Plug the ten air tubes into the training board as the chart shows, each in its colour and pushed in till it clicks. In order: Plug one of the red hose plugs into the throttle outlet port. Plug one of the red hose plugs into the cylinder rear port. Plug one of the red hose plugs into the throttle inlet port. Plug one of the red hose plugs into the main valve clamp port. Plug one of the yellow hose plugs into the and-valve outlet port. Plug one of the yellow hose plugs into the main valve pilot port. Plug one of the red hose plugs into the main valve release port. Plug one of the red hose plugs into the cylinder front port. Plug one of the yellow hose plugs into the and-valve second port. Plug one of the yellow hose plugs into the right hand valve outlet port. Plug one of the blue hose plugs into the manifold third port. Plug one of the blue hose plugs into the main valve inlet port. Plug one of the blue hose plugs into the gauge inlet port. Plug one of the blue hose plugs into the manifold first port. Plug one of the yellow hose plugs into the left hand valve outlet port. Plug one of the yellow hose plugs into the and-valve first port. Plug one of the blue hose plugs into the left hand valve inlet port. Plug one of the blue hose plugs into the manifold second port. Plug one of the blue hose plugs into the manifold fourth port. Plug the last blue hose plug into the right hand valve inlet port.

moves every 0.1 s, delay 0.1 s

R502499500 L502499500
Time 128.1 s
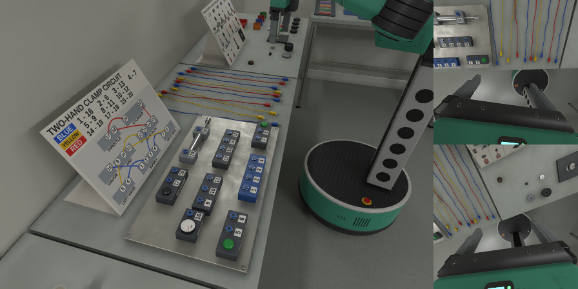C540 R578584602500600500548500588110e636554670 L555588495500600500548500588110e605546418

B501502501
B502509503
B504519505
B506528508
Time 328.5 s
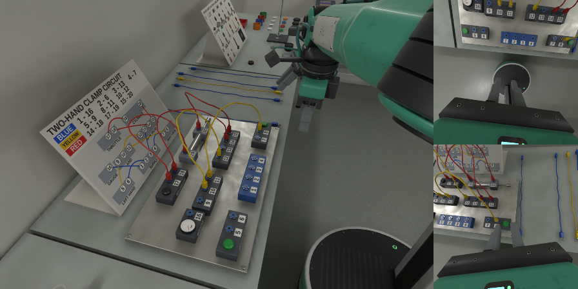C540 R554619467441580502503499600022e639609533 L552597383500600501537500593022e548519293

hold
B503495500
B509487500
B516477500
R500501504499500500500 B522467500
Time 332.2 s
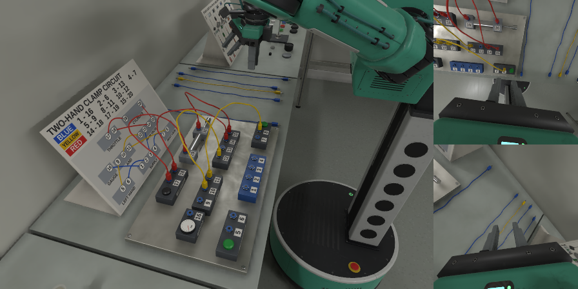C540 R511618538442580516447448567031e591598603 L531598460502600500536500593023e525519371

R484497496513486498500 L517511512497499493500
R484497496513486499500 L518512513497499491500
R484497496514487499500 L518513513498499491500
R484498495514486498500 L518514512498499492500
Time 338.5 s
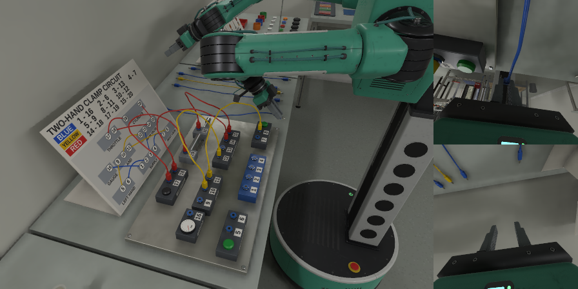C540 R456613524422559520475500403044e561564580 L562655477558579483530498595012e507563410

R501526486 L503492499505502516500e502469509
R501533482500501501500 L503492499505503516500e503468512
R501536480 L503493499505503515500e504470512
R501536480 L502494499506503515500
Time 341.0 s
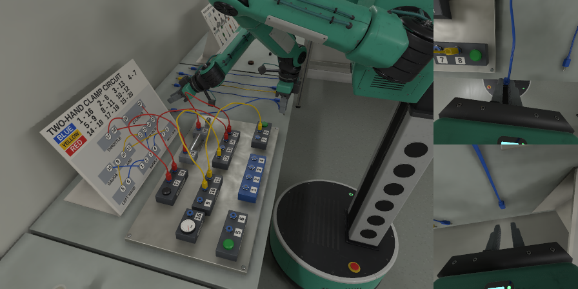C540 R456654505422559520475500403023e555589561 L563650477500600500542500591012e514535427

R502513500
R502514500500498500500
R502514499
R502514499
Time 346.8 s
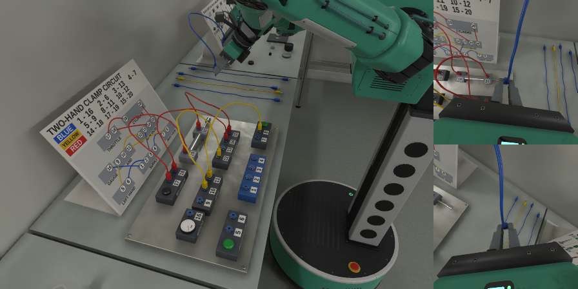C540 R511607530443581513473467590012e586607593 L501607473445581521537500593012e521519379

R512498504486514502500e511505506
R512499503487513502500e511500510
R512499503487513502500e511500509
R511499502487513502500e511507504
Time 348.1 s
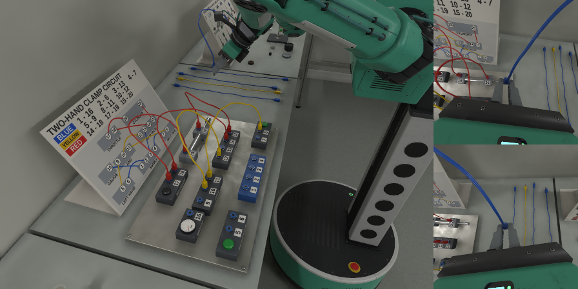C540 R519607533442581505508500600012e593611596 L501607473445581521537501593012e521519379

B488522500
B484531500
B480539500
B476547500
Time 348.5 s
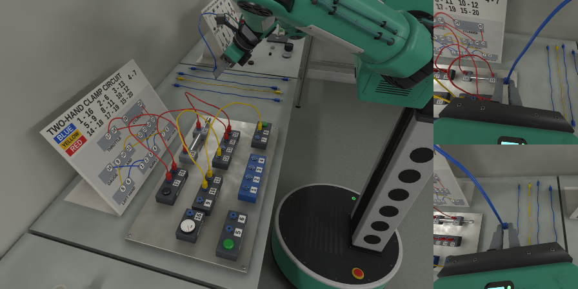C540 R520607524441581505508500600012e594611588 L503607464445581521537501593012e523519370

B473552500
B471557500
B469561500
B467563500
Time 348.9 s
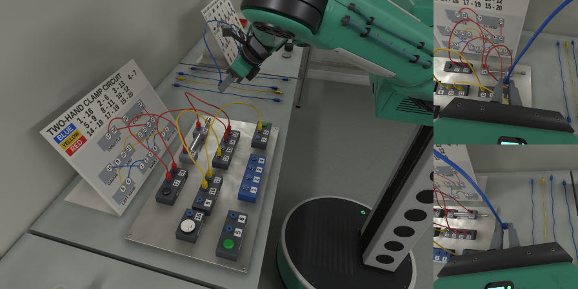C540 R525607497441581505508500600012e600611557 L507607437445581521537501593012e528519340

B467564500
B468563500
B469560500
B471556500
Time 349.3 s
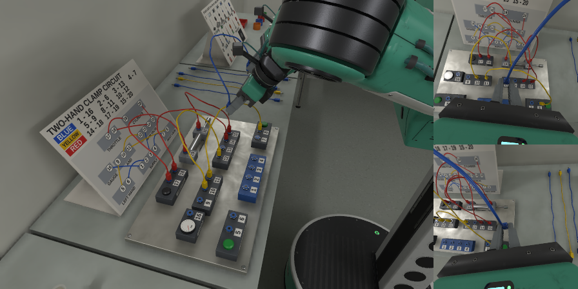C540 R530606468441581505508500600012e605611528 L512607407445581521537500593012e533520311

B474551500
B477545500
B480537500
B485529500
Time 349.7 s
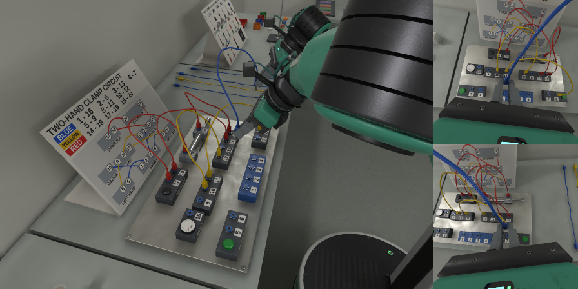C540 R533606447442581505508499600012e608611511 L516607387445581521537500593012e536520294

B490520500
B495511500
hold
hold
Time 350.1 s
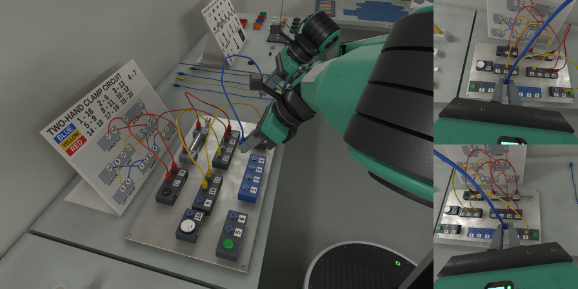C540 R535606437442581505508499600012e610611501 L518607377445581522537500593012e538520284

hold
R502498499
hold
hold
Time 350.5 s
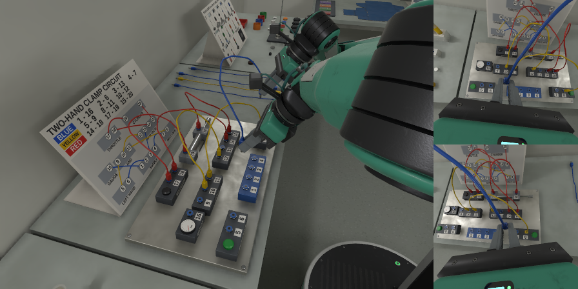C540 R535606437441581505508500600012e610611501 L518607377445581521537501593012e538519284

hold
hold
hold
R499506494500502500500 L501503499
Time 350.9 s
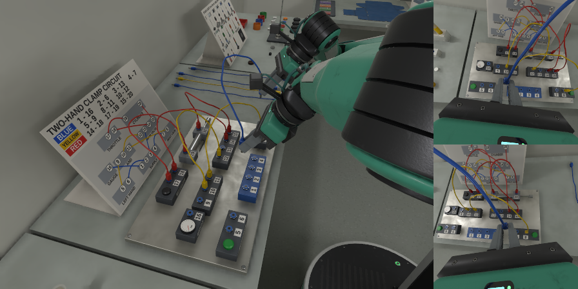C540 R535607437442581505508500600012e610611501 L518607377445581521537500593012e538519284

R496514488500503500500 L500507499500501500500
R491524483500506500500 L499512497500502500500
R487531481500508501500 L498514496500503500500
R484535482500509501500 L498517496500503500500
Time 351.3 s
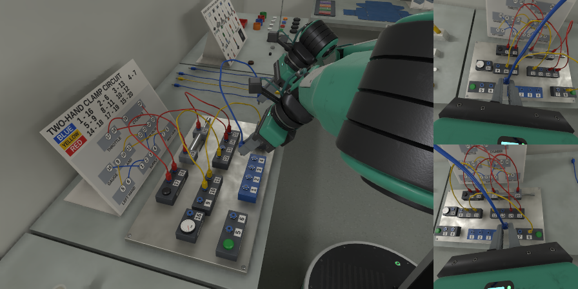C540 R532614432442581508514500599012e607616495 L517611377446581522539501592012e537523283

R481535486500509501500 L499518497501503500500e493520494
R478535493500508500500 L499518497501503500500e492527490
R476533500500507500500 L498517496500503500500e494524491
R471527507 L497517495500503500500
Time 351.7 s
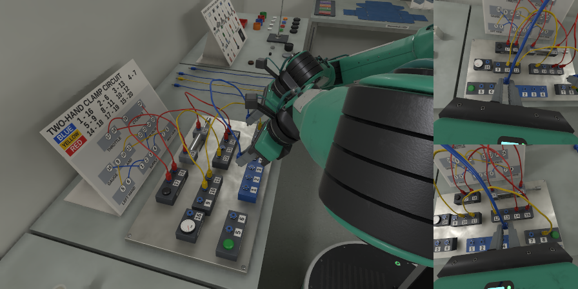C540 R524629428444581516526499596012e605622488 L516618375447581525543500590012e534532280

R468522511 L498516497500503500500
R468523512 L498517497500503500500
R473526510e498501497 L498517497500503501500e496519495
R484525506 L499514497e497521493
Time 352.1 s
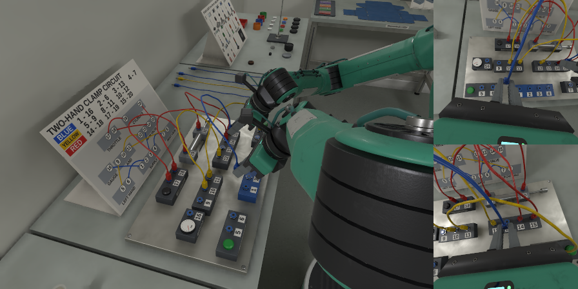C540 R510640432444581517529499596012e603623485 L514626374448581527547500589012e533538277

R494520503 L499509498500501500500e498518493
R500512501 L500504499500501500500
L501500500
hold
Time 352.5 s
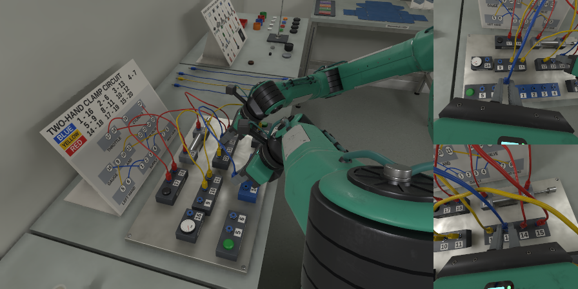C540 R507648433444581517528500596012e604625485 L514630373448581528548500588012e532543275

hold
hold
hold
hold
R502501500
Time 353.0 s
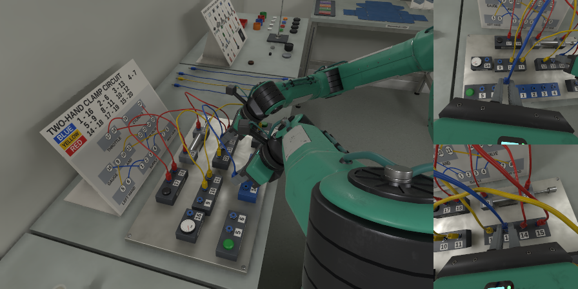C540 R507648433444581517528500596012e604625485 L514630373448581528548500588012e532543275

R502502500
R501503500
R501503500
R501504500
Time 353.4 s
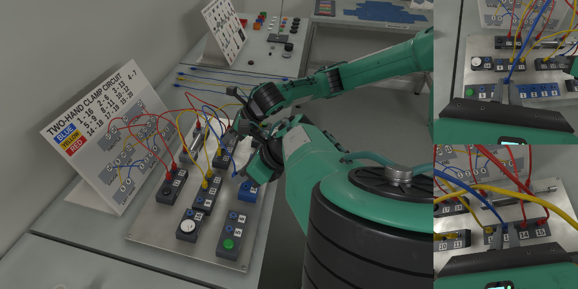C540 R507649433444581517528500596012e605625485 L514630373448581528548500588012e532543275

R501505500
R502505500
R502505499
R501506500
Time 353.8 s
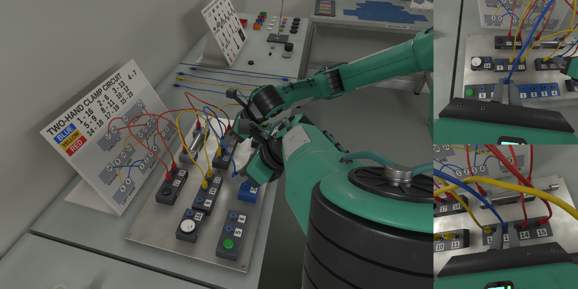C540 R508651433443581517528500596012e606626485 L514629373448581528548500588012e532543275

R501507500
R500507500
R500508500
R500509500
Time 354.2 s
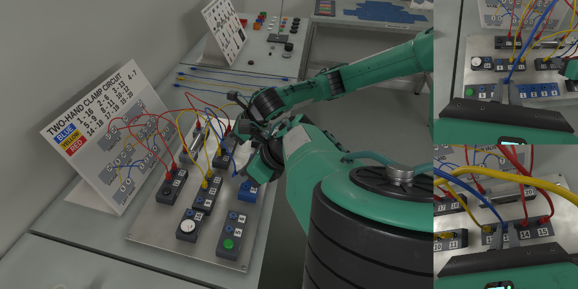C540 R508652433443580517528500596012e606627485 L514629373448581528548500588012e532543275

R500511500
R500510500
R500511500
hold
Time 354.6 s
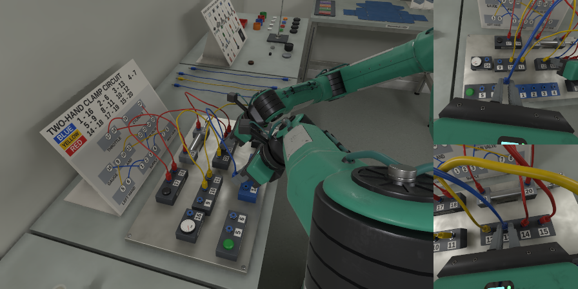C540 R508653433443580517528500596012e607627484 L514629373448581528548500588012e532543275

hold
R500508500
R500505499
R500502499
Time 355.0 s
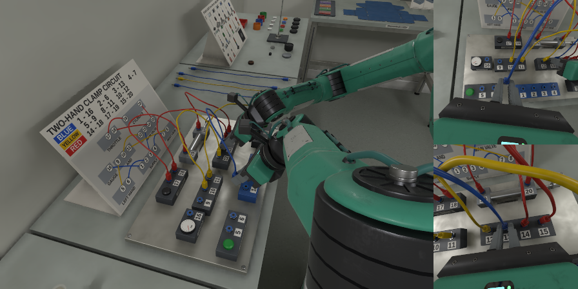C540 R508653433443580517528500596012e606627484 L514630373448581528548500588012e532543275

R500499499
hold
hold
R499497499
R499495499
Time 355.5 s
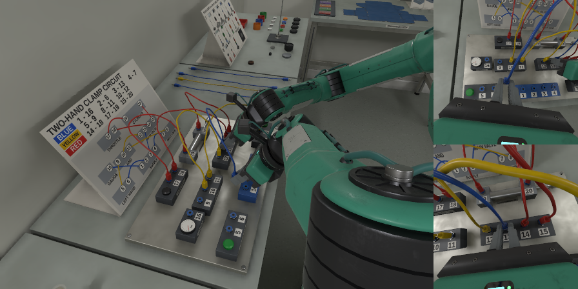C540 R508653433444581517528499596012e606627484 L514630373448581528548500588012e532543275

hold
hold
hold
R499496499500500502515
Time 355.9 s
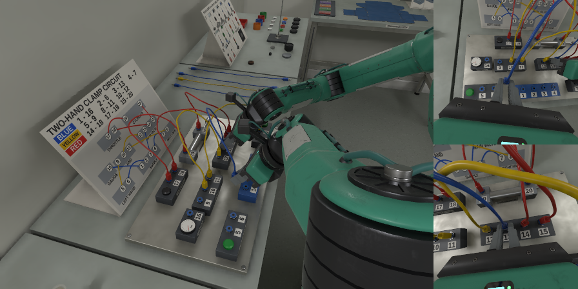C540 R507653433445582517528499596012e606627484 L514629373448581528548500588012e532543275

R499496499500500502510
R500498500
R502498500
R509494498e501497502
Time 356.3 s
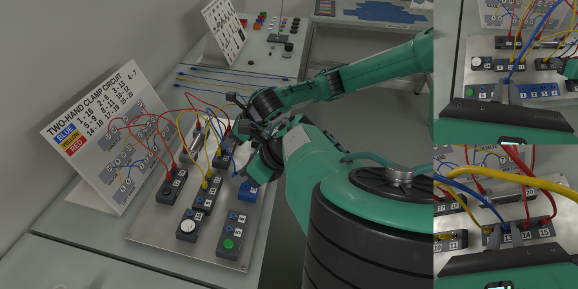C540 R507652432443581517528500596022e606627484 L514630373448581528548500588012e532543275

R516488496e503497504
R525480494500499500500e505497507
R532474494500498500500e507497510 L502499501
R534470498500496500500e509494514 L505499509
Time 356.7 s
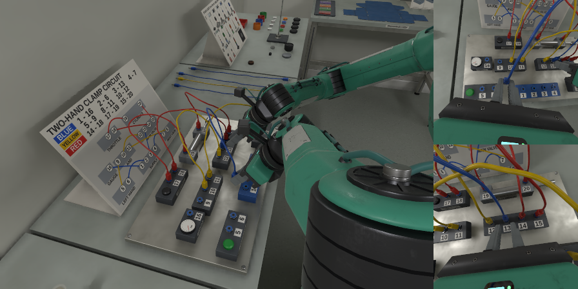C540 R516645430443581516527500596022e608626487 L514630373448581528548500588012e532543276

R534470503500495500500e512492518 L509499519
R533472510500495500500e515490522 L515501531
R533473515500495500500 L518503539
R532473520500495500500 L519504543
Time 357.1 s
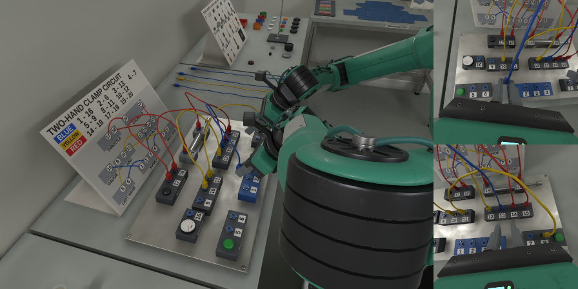C540 R530633433442580512520500598022e615622496 L519630385448581528548500588012e528543289

R530474524500495500500 L519506542e491508550
R528476527500496500500 L519510541e493510551
R527477528500496500500 L518515540e495515549
R525478530500496500500 L515523535e497522544
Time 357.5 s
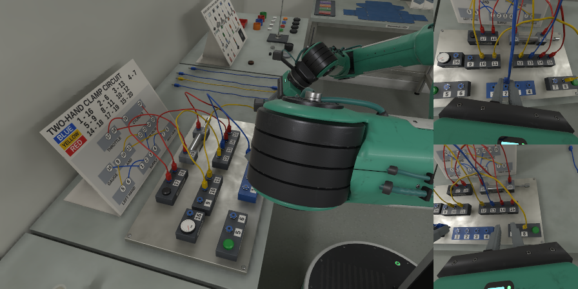C540 R542623444441580508514500599022e626615508 L526635402448581528548500588012e525548310

R523479530500496500500 L512530527e498526535
R518483525500497500500 L508529515501500500500e499524522
R513488518500498500500 L504523504
R507494509 L501514498
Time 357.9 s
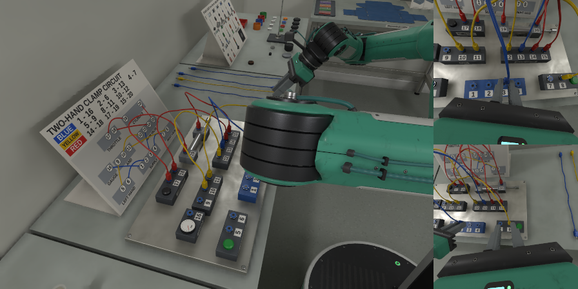C540 R549617455440580505509501600022e639607517 L530646410448581528548500588012e524557320

hold
hold
L501499499
hold
